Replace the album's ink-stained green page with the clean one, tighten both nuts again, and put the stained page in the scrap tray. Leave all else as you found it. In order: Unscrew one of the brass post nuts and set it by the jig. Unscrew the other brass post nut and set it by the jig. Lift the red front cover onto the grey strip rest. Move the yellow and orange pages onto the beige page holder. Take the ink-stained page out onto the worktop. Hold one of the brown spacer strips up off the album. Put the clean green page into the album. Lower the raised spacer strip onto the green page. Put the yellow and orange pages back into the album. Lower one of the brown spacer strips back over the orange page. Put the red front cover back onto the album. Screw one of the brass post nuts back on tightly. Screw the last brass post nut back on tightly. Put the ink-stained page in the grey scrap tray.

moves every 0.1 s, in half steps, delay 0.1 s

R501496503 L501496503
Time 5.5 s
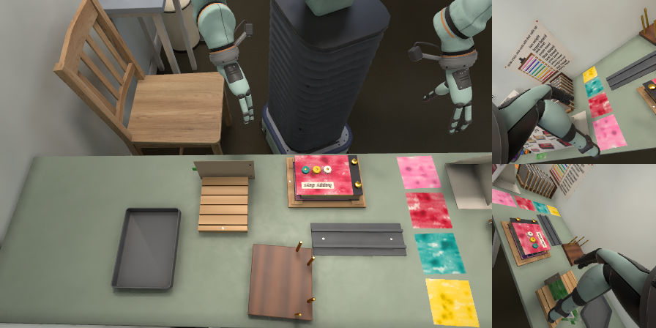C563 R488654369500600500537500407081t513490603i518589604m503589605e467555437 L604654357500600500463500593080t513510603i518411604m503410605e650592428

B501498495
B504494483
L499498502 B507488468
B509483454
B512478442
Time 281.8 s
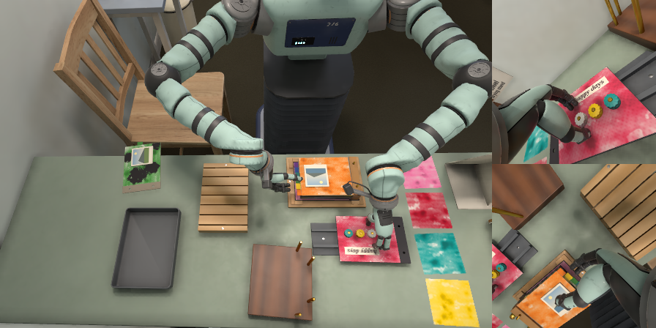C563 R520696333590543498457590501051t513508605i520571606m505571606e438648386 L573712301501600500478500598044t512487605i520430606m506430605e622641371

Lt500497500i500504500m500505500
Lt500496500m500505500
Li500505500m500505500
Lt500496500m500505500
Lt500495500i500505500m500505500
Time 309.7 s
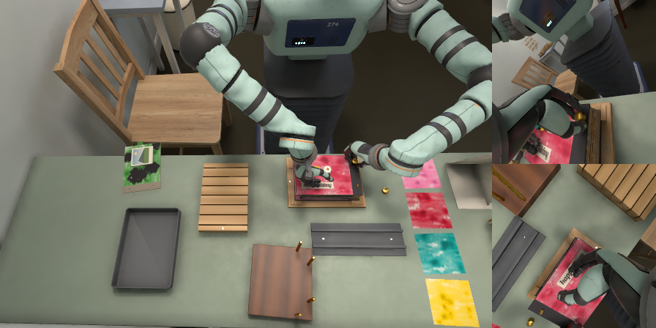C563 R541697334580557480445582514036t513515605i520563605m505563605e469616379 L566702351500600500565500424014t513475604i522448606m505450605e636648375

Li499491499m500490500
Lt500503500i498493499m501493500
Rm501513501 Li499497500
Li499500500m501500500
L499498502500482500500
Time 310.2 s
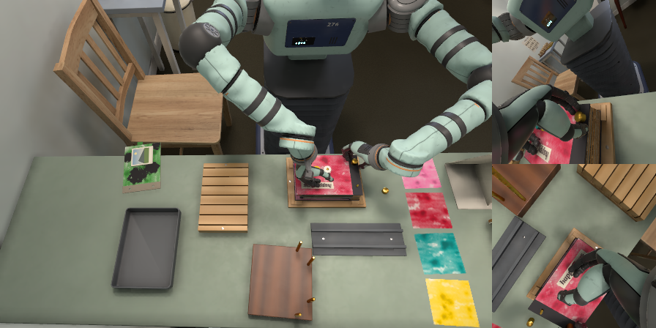C563 R541697334580557480445582514036t513515605i520563605m505563605e469616379 L566701351500600500565500424027t513480604i520440605m505441605e635648375

L499498502500440500500e540492523
L499498502498406499500
L501498503498392499500
L501498503500390500500
L500496500499396502500e534446534
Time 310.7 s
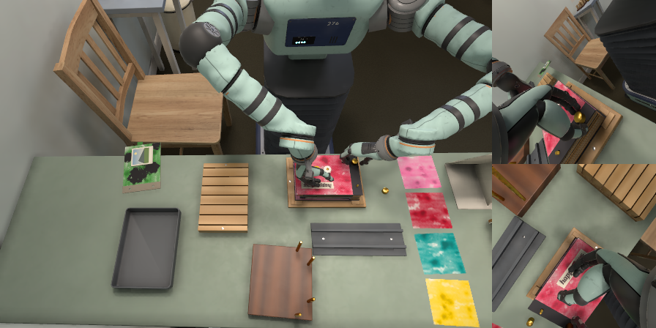C563 R541697334580557480445582514036t513515605i520563605m506563605e469615379 L567702351502600500599498486027t513480604i520441605m506441605e647645383

Rm500513501 L499496502499400502500
L497496505499406502500
L495498504499412502500
L496498503500406500500
L497496501498396499500
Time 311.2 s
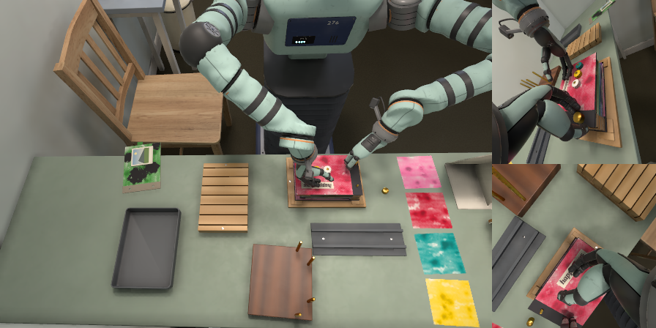C563 R541697334580557480445582514036t513515605i520563605m506564605e469615379 L567702351501600502572498569027t513480604i520441605m506441605e651633387

L498496499496392500500t500496500i500504500m500505500
L496496498496390500500
L496496500498390499500i500504500m500505500e398468450
Rm500512501 L497496501499392497500t500497500i500505500m500505500
L498494499497446496500t500497500m500505500
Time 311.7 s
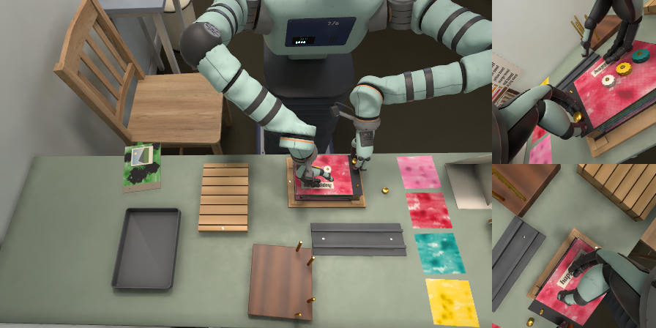C563 R541697334580557480445582514036t513515605i520563605m505563605e469615379 L566702351498600501478498598018t513477604i520445605m506446605e634630377

L498494499497534496500i500505500m500505500
L501498503501592498500t500497500i500505500m500500499
L504498502500608500500t500502500i500505500
L502498501499610502500t500499500i500501500m499504499e589526550
L499498502500610500500t500495499i499502499m499506499
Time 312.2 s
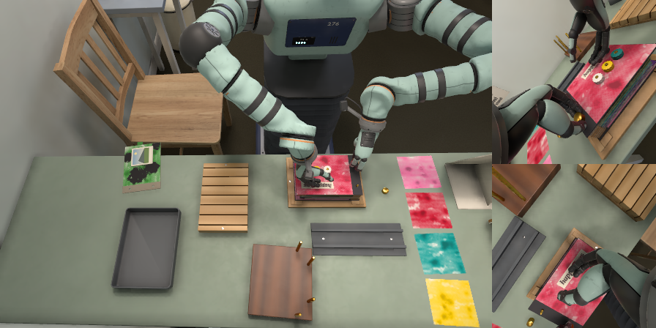C563 R541697334580557480445582514036t513515605i520563605m505563605e469615379 L567702351500600501528499596014t513475604i521450606m506448605e641634380

L499498502500606500500t501490497i499505498m499508498
L500498500501598503500t501490497
L500496500501592503500t501490497i499506498m500507497
L498496499499592502500e499538493
Rm501513501 L498496499501596503500t500491497
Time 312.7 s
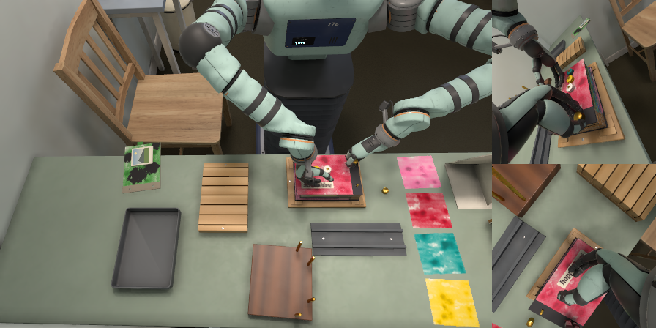C563 R541697334580557480445582514036t513515605i520563605m505563605e469616379 L567702351502600500594498533010t514473604i521450606m505451605e651635387

L497496501503602504500
L497496501501606503500
L497496501502608501500
L497496501502604501500t499493498m500505498
L497496501500570500500t500497499i500502499m500502499
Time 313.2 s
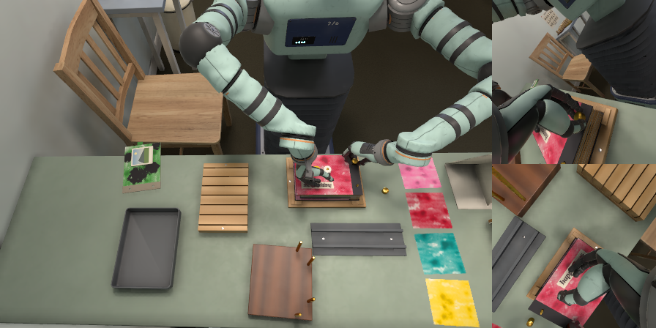C563 R541697334580557480445582514036t513515605i520563605m505563605e469615379 L567702351500600500580500440010t514473604i520450606m505451605e643648379

L497496501499524497500t500501500i500499500m500499500
L499496502501466498500t500501500i500499500e520490510
L499496502501416498500t500502500i500498500m500498500
L501498503500394500500t500502500i500497500m500497500
L502498501500390500500t500505500i500494500m500494500
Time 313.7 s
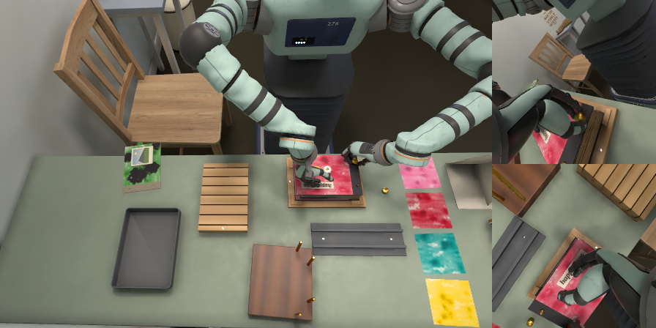C563 R541697334580557480445582514036t513515605i520563605m505563605e469615379 L566702351501600500590499457015t513476604i521448606m505449605e642647379

L500498500500392500500t500505500i499494500m500493500e542450537
L497498501497398501500t499503501
L498496504499404502500
Rm500512501 L497496505501408503500
L495498504500408500500
